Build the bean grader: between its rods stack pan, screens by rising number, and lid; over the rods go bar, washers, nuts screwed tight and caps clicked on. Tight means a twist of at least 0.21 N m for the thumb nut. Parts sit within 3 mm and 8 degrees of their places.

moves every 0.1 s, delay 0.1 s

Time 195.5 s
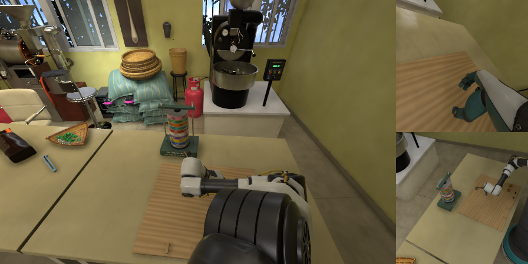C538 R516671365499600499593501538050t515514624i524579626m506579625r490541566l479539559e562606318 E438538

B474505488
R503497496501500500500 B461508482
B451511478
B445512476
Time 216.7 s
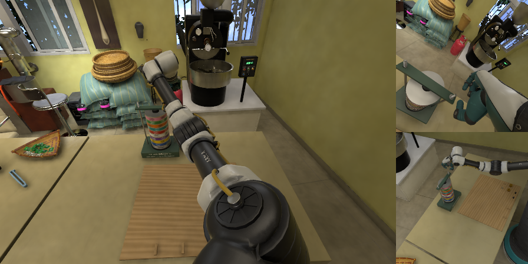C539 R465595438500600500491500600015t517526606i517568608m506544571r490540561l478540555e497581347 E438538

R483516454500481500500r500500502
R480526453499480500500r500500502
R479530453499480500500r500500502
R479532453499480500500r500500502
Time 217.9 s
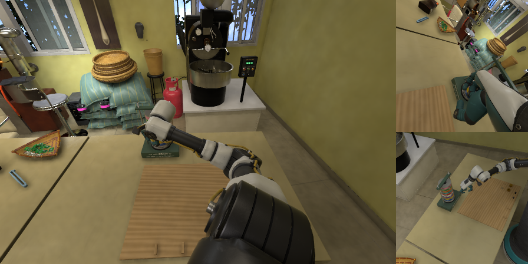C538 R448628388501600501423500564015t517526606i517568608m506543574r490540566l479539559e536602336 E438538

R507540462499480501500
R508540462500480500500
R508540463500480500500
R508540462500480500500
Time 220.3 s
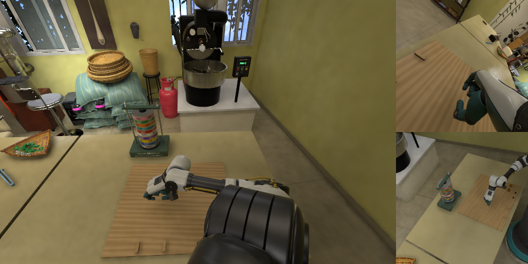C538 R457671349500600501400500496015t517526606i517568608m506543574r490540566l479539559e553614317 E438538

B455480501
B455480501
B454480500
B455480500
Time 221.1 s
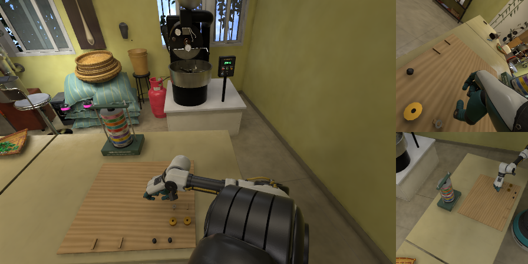C538 R456671349500600501400500496015t517526606i517568608m506543574r490540566l479539559e554614317 E438538

B474488500
B480491500
B486494500
B492497500
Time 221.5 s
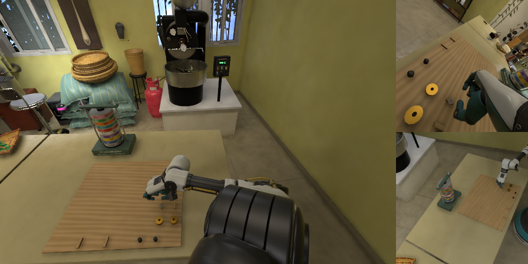C538 R456671349500600501400500496015t517526606i517568608m506543574r490540566l479539559e551615317 E438538

hold
hold
hold
hold
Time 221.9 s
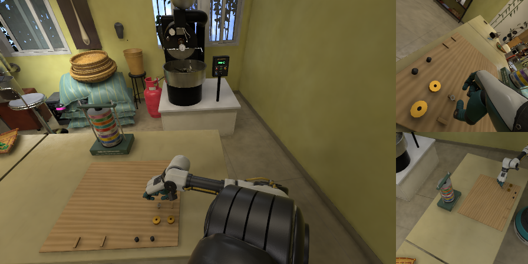C538 R456671349500600501400500496015t517526606i517568608m506543574r490540566l479539559e551615316 E438538

hold
R499506499
R497513499
R496517499
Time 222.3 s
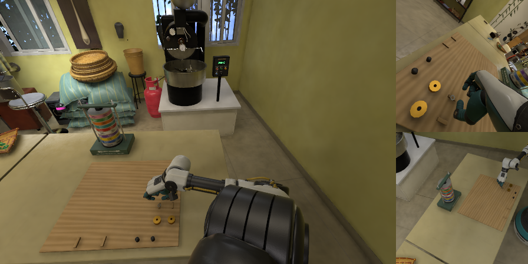C538 R457672349500600501400500496015t517526606i517568608m506543574r490540566l479539559e552615316 E438538

R497516500
R498515500
R499513500
R500512499
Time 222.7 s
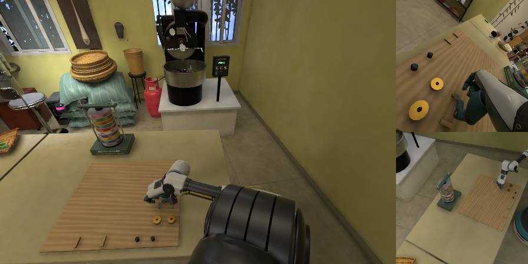C538 R456679349500600501400500496015t517526606i517568608m506543574r490540566l479539559e548620312 E438538

R500511499
hold
R499501499
R499499499500500500500
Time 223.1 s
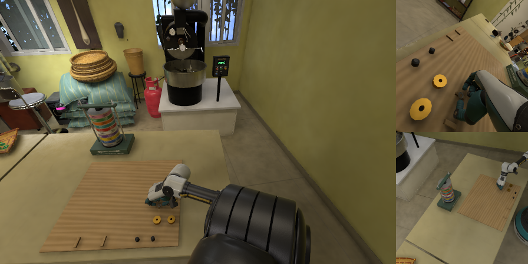C538 R456683349500600501400500496015t517526606i517568608m506543574r490540566l479539559e546622309 E438538

R499499499
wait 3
R498499501
hold
hold
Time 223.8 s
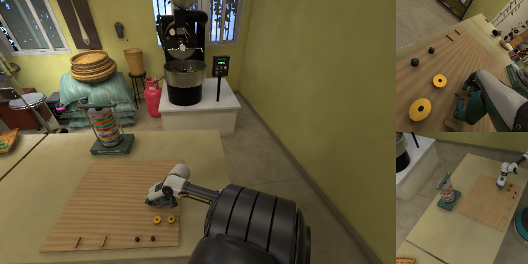C538 R455684349500600501400500496015t517526606i517568608m506543574r490540566l479539559e546622309 E438538

hold
Rt500505500i500495500
hold
Ri500495500
Rt500502500i501495500
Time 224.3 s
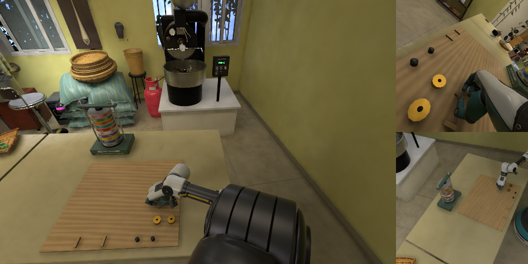C538 R455684349500600501400500496009t517530606i518564608m506543574r490540566l479539559e546622309 E438538

Rt500501500i501495500
Rt500502500i501495500
Rt500503500i500495500
Rt500504500i500495500
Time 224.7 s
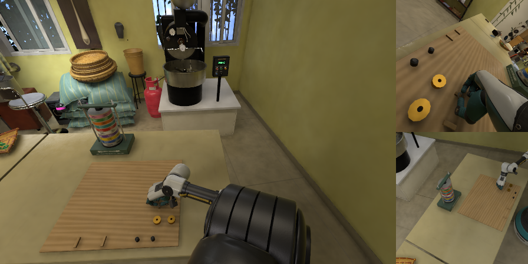C538 R455684349500600501400500496005t517532606i519559608m506543574r490540566l479539559e546622309 E438538

Rt500499499i500499499
Rt501502498i501497497m500500499r500500499l500500499
Rt501503498i501497497m500500497r500500497l500500498
Ri501497499l501500497
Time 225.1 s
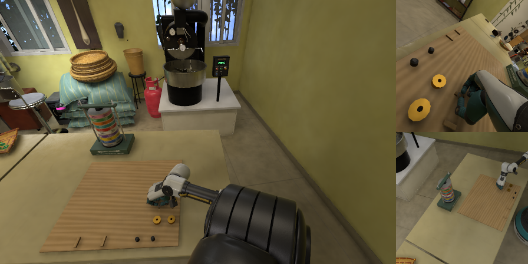C538 R456684349500600501400500496003t517532606i519557607m506543574r490540565l479539559e546622309 E438538

Rm500500497r500500497
R499496499i500496498m500500497r500500497l501501498
R499493499m500500497l500500498
R499490500
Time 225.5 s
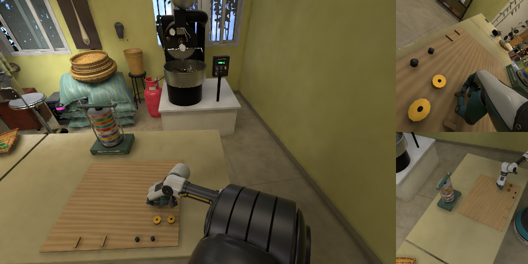C538 R455683349500600501400500496002t518533606i518557608m506543570r490540562l479540556e546622309 E438538

R500487500t500503498i501495497m500500497r500501498l500500498
R500485500
R499484499t500504498m500500497r500501497l500501498
R499489499
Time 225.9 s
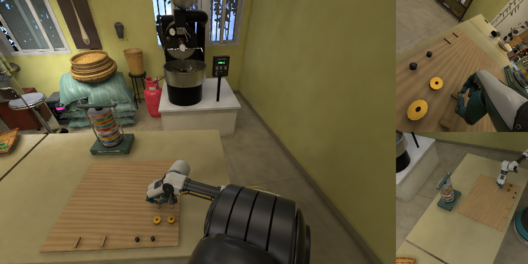C538 R456678349500600501400500496002t518534606i518557608m507544567r491541559l479540554e548620312 E438538

Ri501494497m500501497l500501498
Rr499501498
hold
hold
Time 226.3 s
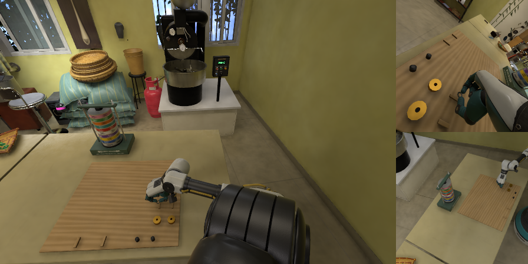C538 R456676349500600501400500496002t518534606i518557608m507544564r490541557l478541552e549619313 E438538

Rm500501499r500502499l500501499 B501500500
B505502501
B512504502
B518507504
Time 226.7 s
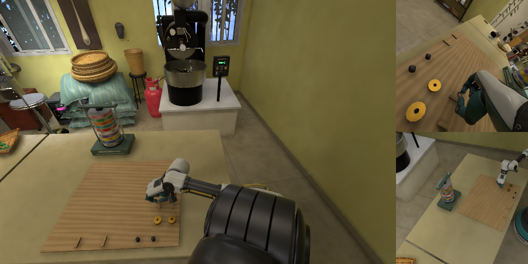C538 R455676349499600501400499496003t518534606i518557608m507545563r490543556l478542551e548619313 E438538

B523509505
B529511506
B534513507
B539514508
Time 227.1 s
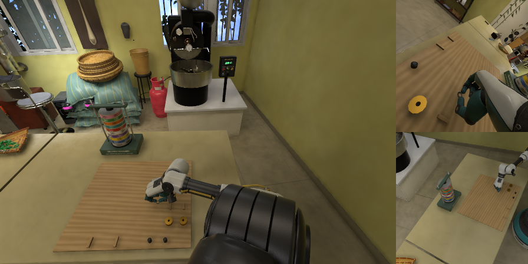C538 R455676349500600501400500496003t518534606i518557608m507545562r490543556l478542551e549619313 E438538

B542515508
B545517509
B548518510
B550519510
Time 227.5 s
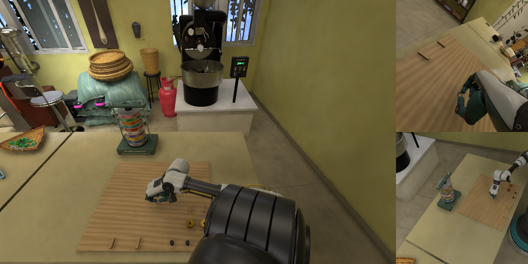C538 R455676349500600501400500496003t518534606i518557608m507545562r490543556l478542551e548619313 E438538

B551519510
B552519511
B551520511
B550519510
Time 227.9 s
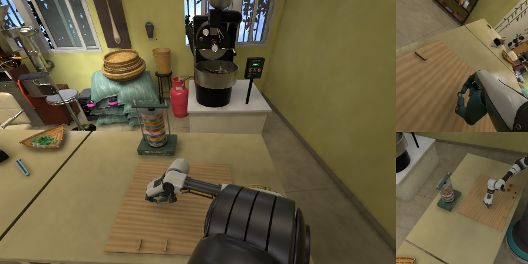C538 R455676349500600501400500496003t518534606i518557608m507545562r490543556l478542551e549619313 E438538

B549518510
B546517509
B544517509
B540515508
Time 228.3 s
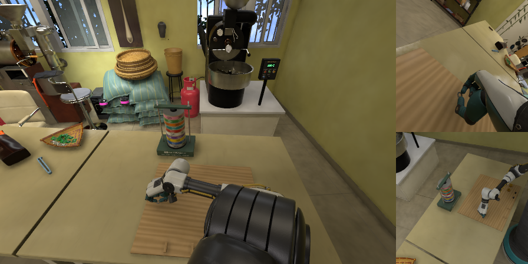C538 R456676349500600501400500496003t518534606i518557608m507545562r490543556l478542551e552619313 E438538

B536513507
B531512506
B526510506
B520507504
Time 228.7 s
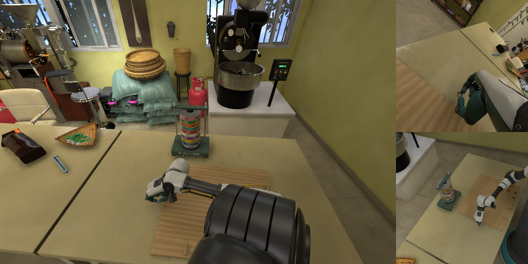C538 R456676349500600501400500496003t518534606i518557608m507545562r490543556l478542551e551619313 E438538

Rt499503498 B514505503
B508503502
hold
hold
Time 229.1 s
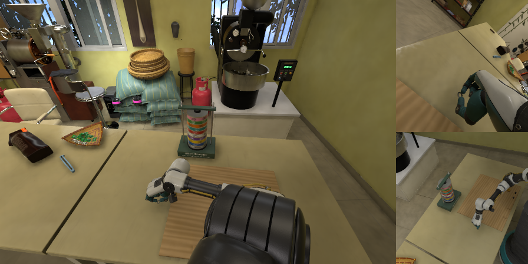C538 R456676349500600501400500496003t517534606i518557608m507545562r490543556l478542551e550618313 E438538

hold
hold
hold
hold
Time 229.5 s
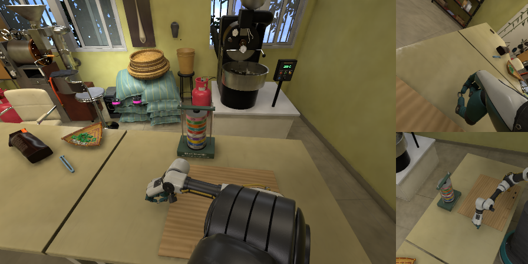C538 R455676349500600501400500496003t517534606i518557608m507545562r490543556l478542551e548619313 E438538

R499492507500503500500
R499485516500507501500
R498475528500511501500
R497469535500515502500
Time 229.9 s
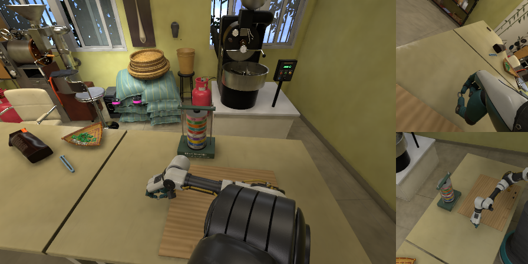C538 R455673354499600501400499503003t517534606i518557608m507545562r490543556l478542551e549617316 E438538

R497464541501517502500
R498463543501518502500
R498462544501518502500
R497461543501518502500
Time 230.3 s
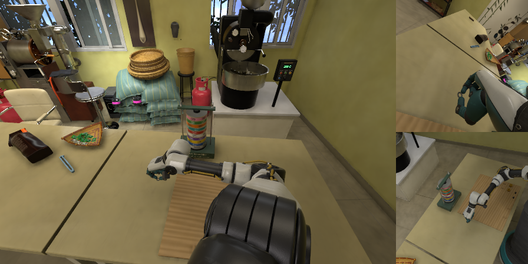C538 R454659370497600501403496526003t517534606i518557608m507545562r490543556l478542551e551606326 E438538

R497461542501518502500
R497460543501519502500
R498461543502519502500
R498461543502518502500
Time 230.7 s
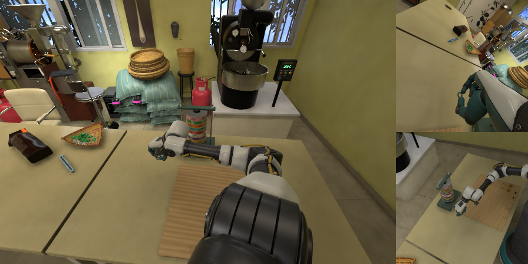C538 R453644388494600503413493549003t517534606i518557608m507545562r490543556l478542551e549597335 E438538

R500461541502518502500
R501460540502518501500
R503459538502518501500
R506458537503518502500
